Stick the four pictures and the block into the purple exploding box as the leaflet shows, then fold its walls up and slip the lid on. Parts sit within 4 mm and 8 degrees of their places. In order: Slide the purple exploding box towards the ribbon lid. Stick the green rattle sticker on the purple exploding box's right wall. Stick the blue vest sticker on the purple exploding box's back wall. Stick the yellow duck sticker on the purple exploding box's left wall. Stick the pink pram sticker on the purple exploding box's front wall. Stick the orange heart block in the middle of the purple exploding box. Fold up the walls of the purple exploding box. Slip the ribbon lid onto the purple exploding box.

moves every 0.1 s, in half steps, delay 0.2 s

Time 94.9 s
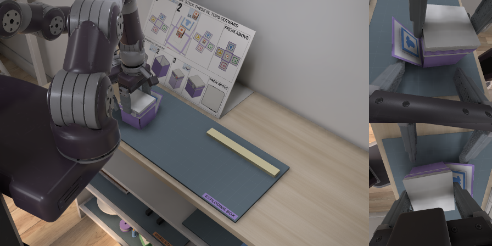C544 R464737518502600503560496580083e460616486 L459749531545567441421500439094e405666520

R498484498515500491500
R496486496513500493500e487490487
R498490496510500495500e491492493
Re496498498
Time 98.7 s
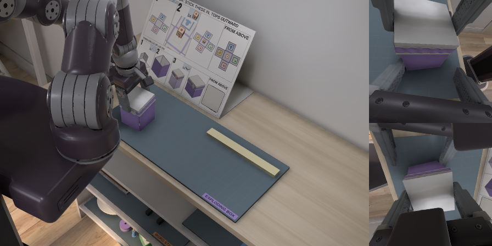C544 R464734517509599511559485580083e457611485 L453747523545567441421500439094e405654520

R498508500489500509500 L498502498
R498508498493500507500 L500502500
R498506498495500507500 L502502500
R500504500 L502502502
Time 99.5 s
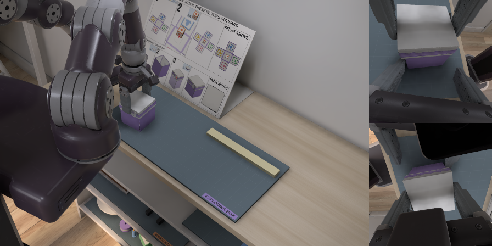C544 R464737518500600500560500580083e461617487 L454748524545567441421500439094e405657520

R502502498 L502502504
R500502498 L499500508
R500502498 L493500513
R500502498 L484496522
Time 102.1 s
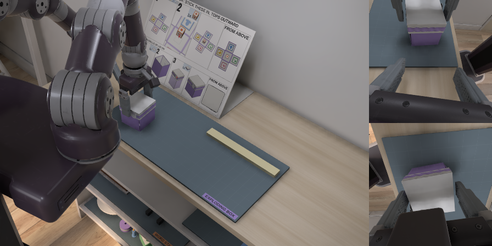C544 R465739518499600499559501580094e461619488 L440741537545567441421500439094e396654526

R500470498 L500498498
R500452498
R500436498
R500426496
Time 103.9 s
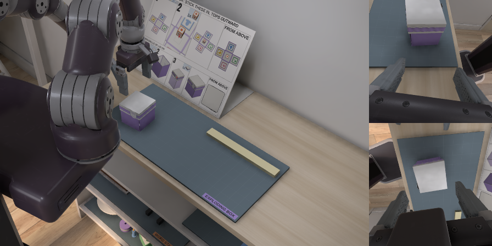C544 R464718518500600500559501580094e460601481 L440741537545567441421500439094e395654526

done
